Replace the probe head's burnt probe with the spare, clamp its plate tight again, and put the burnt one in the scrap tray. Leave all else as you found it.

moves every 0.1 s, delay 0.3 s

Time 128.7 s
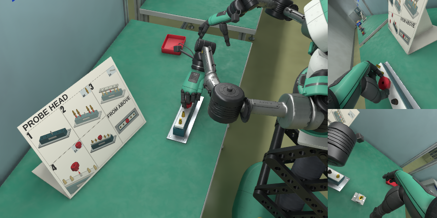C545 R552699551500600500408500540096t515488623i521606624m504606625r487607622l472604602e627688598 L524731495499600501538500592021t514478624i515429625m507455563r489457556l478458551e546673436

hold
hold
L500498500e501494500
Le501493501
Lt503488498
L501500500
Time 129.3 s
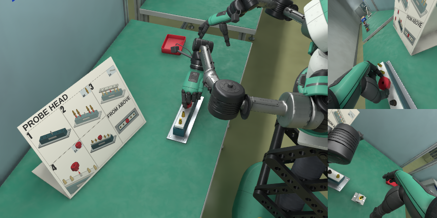C545 R552699551500600500408500540096t515488623i521606624m504606625r487607622l472604602e627688598 L523731495498600501533500594021t514478624i515429625m507455563r489457556l478458551e546672437

hold
hold
L500499500
hold
hold
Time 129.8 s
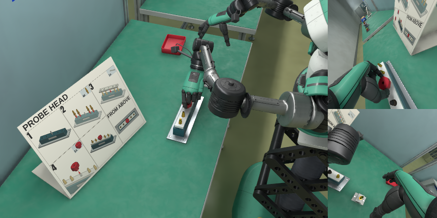C545 R552699551500600500408500540096t515488623i521606624m504606625r487607622l472604602e627688598 L524731495498600501533500594021t515478624i515429625m507455563r489457556l478458551e546671437

hold
hold
hold
Lt501488497
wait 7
Lt500493499i501507499
Lt500499500i500501500
Lt500501500i500499500
Lt500501500i500499500
Lt500502500i500498500
Lt500503500i500498500
Li500497500
Lm500501504r500501502l500501502
Lm500501507r500502506l501503503
Li501500500m500501507r500500505l501502505
Lt501500500m500500506r500500503
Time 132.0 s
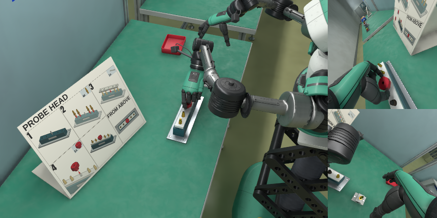C545 R552699551500600500408500540096t515488623i521606624m504606625r487607622l472604602e627688598 L524731495498600501533500594028t514482624i514424626m507456564r490458557l478459552e546671437

Lr500500502l500501503
Lm500500503r500500502l500500502
Lr500500502
Lr500500502l501500502
L500500500500501500500
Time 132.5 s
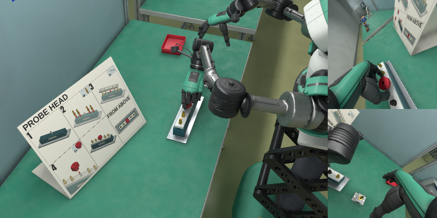C545 R552699551500600500408500540096t515488623i521606624m504606625r487607622l472604602e627688598 L524731495498600501533500594027t515482624i515424626m507456573r490459563l478462558e546671437

L500500500500510500500l500500501
L500500499500523500500r500501501
L501499499500531501500
L501499499500534501500
L501500500500534501500
L500500500500533500500
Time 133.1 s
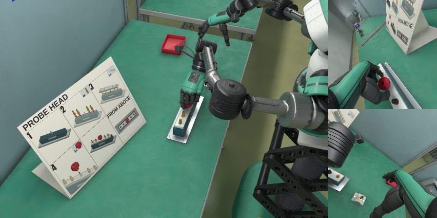C545 R552699551500600500408500540096t515488623i521606624m504606625r487607622l472604602e627688598 L523731495498600501556500583027t515482624i515424626m507457574r490459566l478461560e546670432

L500500500500533500500
L500499500500533500500
L500499499500534501500
L500499499500533501500
L500500499500533500500
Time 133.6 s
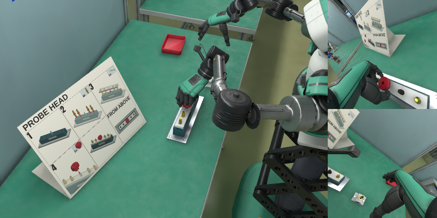C545 R552699551500600500408500540096t515488623i521606624m504606625r487607622l472604602e627688598 L524731495499600502590500544027t515482624i515424626m507457574r490460566l478461560e547669422

L500500499500533500500
L500500499501534500500
L501500500501534500500
L501500500501533500500
L500500500500533500500
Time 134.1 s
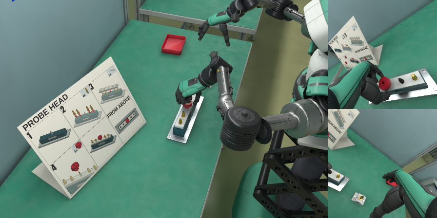C545 R552699551500600500408500540096t515488623i521606624m504606625r487607622l472604602e627688598 L523731494499600502599501487027t515482624i515424626m507457574r490460566l478461560e551671407

L500500499500533500500
L499499499501533500500
L499499499501532500500
L499499500501530500500
L500500500500529500500
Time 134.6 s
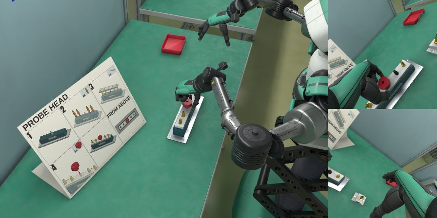C545 R552699551500600500408500540096t515488623i521606624m504606625r487607622l472604602e627688598 L524731494500600502576501435027t515482624i515424626m507457574r490460566l478461560e557674394

L499500500500529500500
L499500500500530501500
L500500501500530501500
L500500500500531500500
L500500500500532500500
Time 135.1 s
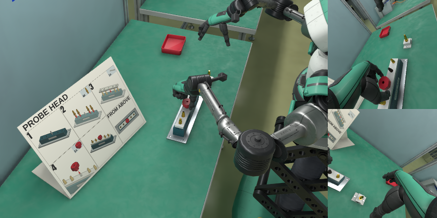C545 R552699551500600500408500540096t515488623i521606624m504606625r487607622l472604602e627688598 L523731494501600502533502406027t515482624i515424626m507457574r490460566l478461560e559677391

L500500500500533500500
L501499500500532500500
L501499500500521500500
hold
hold
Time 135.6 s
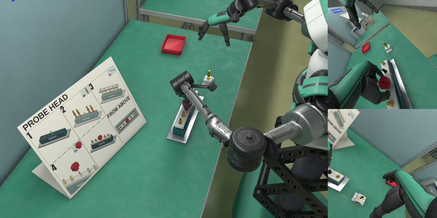C545 R552699551500600500408500540096t515488623i521606624m504606625r487607622l472604602e627688598 L523731494501600501475502403027t515482624i515424626m507457574r490460566l478461560e554681398

L500500499500500500500
L500500500
hold
hold
hold
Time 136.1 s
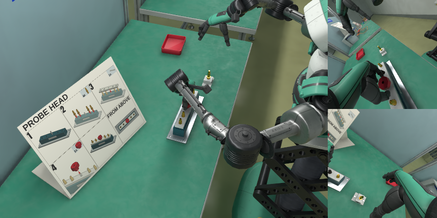C545 R552699551500600500408500540096t515488623i521606624m504606625r487607622l472604602e627688598 L524731494501600501467502406027t515482624i515424626m507457574r490460566l478461560e553681400

Lt500497500i500503500
Lt500495500i500506500
Lt500495500
Lt500496500i500501500
Lt500499499i500504499
Lt500494499i500508499m500500499r500500499l501499499
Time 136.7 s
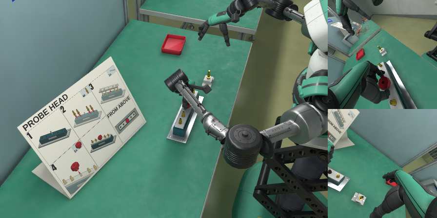C545 R552699551500600500408500540096t515488623i521606624m504606625r487607622l472604602e627688598 L524731495501600501467502406022t515479624i515427626m507457574r490460566l478461560e553681400

Lt500490498i501512497m500500497r500500497l501500497
Lt501489498i502513497l501499497
Lt501489498i502513497m500500497r500500497
Lm500500497r500500497l501499498
Lm500500497l500500498
Lm500500497r500500497l500500498
hold
Lm500500497r500499497l500499498
